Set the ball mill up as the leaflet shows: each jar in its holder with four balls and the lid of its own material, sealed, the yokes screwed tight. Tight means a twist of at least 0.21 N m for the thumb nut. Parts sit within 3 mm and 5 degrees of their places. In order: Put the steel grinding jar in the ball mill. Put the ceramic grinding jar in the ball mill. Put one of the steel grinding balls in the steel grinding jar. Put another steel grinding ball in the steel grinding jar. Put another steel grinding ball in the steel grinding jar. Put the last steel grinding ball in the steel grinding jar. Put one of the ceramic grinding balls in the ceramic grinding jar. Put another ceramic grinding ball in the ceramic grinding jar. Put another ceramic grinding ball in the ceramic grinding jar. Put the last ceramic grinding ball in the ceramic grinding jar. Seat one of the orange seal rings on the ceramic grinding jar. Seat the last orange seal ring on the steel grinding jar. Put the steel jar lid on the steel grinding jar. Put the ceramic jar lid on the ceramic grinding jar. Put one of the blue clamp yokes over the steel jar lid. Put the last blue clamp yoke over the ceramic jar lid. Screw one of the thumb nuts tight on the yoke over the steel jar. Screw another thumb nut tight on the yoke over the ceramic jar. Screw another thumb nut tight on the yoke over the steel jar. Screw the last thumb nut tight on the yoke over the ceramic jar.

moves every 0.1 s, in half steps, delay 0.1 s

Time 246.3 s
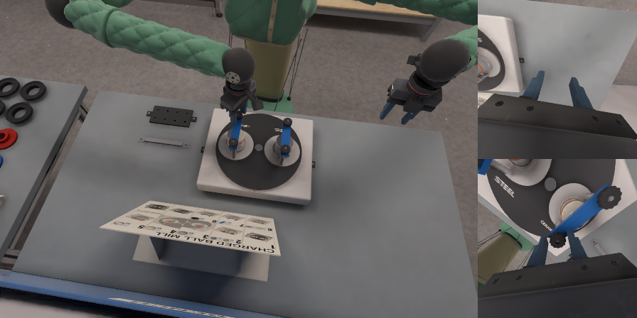C564 R501683379501600500437500422038e386620432 L612663362500600500595500469050e709633438

R500498503
hold
hold
R500498503500524500500
R500498503500566500500e509492495
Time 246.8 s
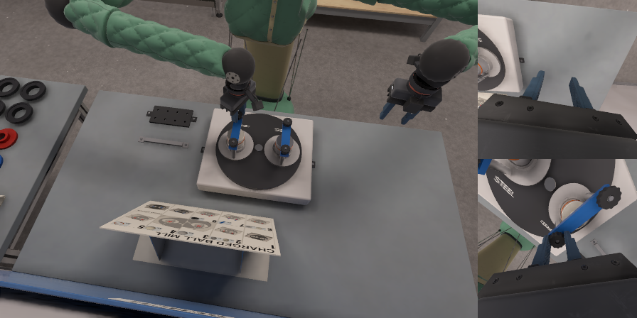C564 R501683379500600500435500424027e386620432 L612663362500600500595500469050e709633438

R500498503500598500500
R500498503500608500500
R500498503500608500500e509490495
R502498504500606500500
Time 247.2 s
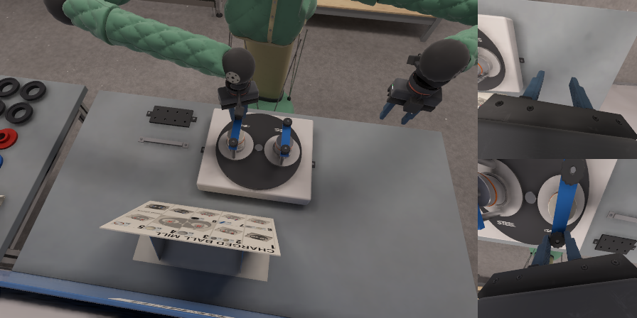C564 R501683379500600500401500485027e386617432 L612663362500600500595500469050e709633438

R502498504501606498500
R502498504501606498500e509488495
R502496504500608500500
R502496504501608498500
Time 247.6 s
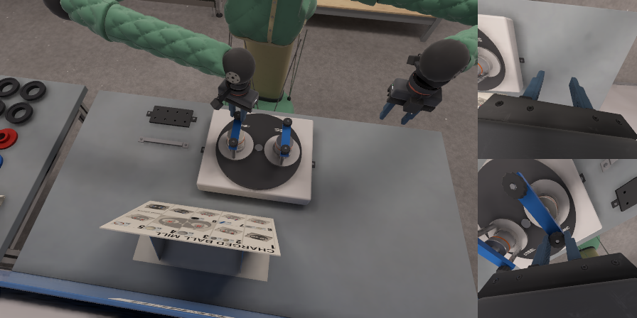C564 R501684379500600500420500560027e387614433 L612663362500600500595500469050e709634438

R502496504501608498500e509490495
R502496504501606498500
R503496502501608498500
R503496502500608500500e511486496
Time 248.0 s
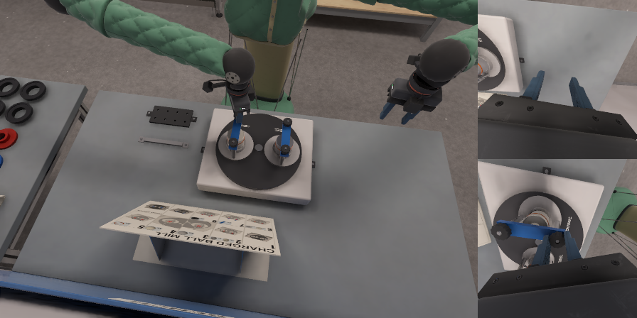C564 R501684379500600500489500599027e388610433 L612663362500600500595500469050e710633438

R503496502500606500500
R503496502500610500500e511482496
R503496502498608499500
R503496502498608499500e511482496
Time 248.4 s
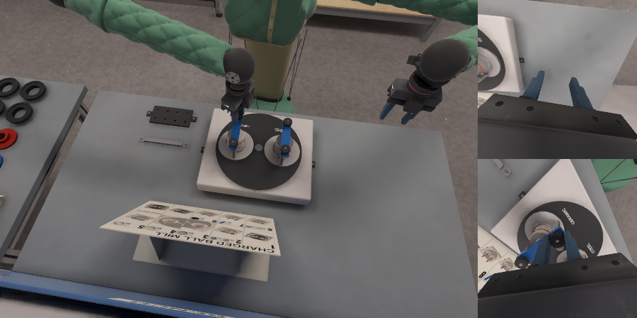C564 R501684380500600500564500577027e389605433 L612663362500600500595500469050e709633438

R502496501500608500500
R502496501500608500500e514480495
R502496501498608499500
R502496501498606499500e515478497
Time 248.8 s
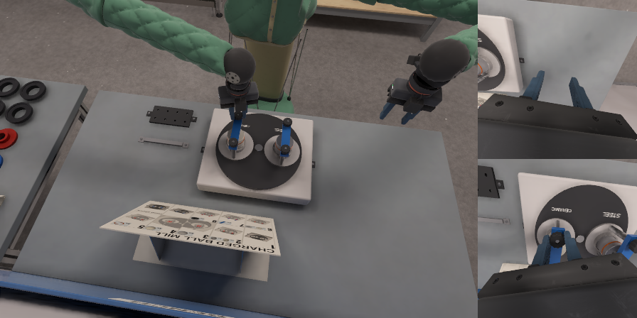C564 R501684380500600500600500506027e390600434 L612663362500600500595500469050e710633438

R502496501500606500500
R502496501500610500500
R502496501500608500500e518476496
R502496501500608500500
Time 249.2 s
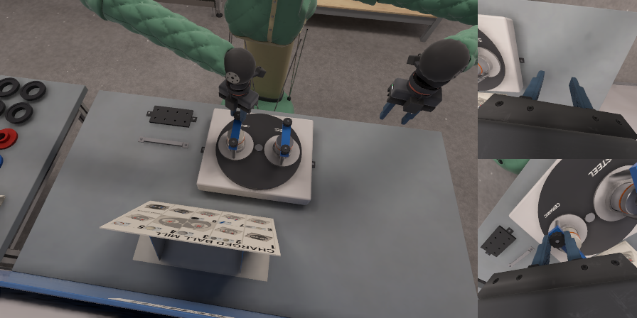C564 R501684380500600500574500432027e392594435 L612663362500600500595500469050e709633438

R502496501500608500500
R500496503500608500500e520472498
R500496503500584500500
R500496503500538500500
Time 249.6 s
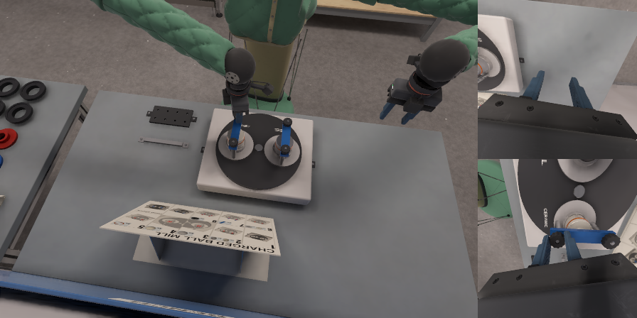C564 R501684380500600500504500400027e395587436 L612663362500600500595500469050e709633438

hold
hold
R498498503500500500500
hold
hold
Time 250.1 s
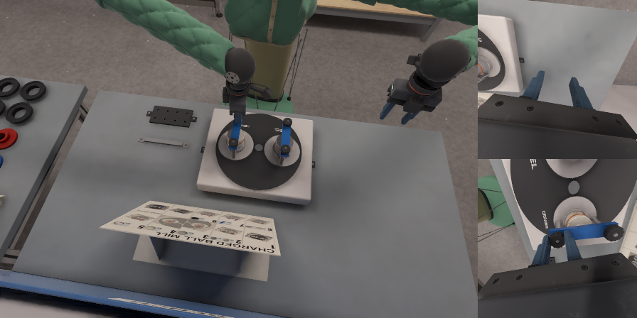C564 R501684380500600500494500400027e396585436 L612663362500600500595500469050e709633438

hold
R500498503500500500512
hold
hold
R498496503
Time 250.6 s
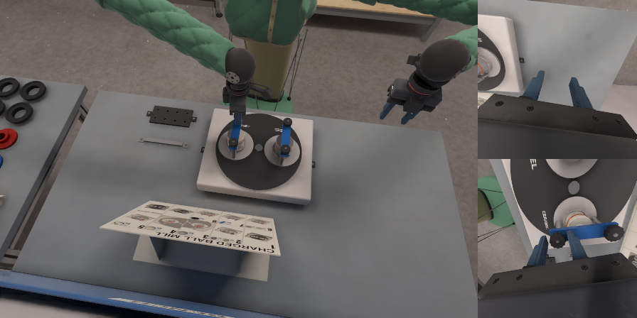C564 R501684380500600500494500400039e396585436 L612663362500600500595500469050e709633438

R498496503500496500500
R499496502500462500500
R499496502500420500500
R499496502498398499500
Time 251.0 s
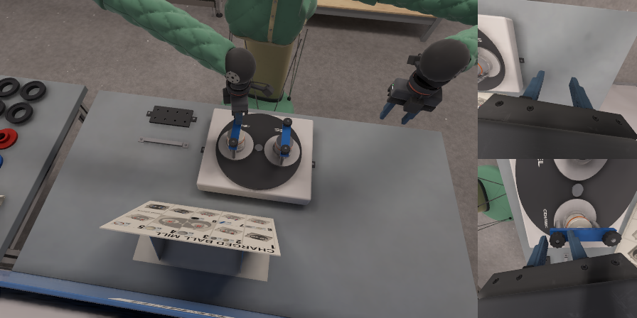C564 R501684379500600500514500401039e395586436 L612663362500600500595500469050e709633438

R500498503498394499500e494536488
R500498503500392500500
R500496503500394500500
R500498503500394500500
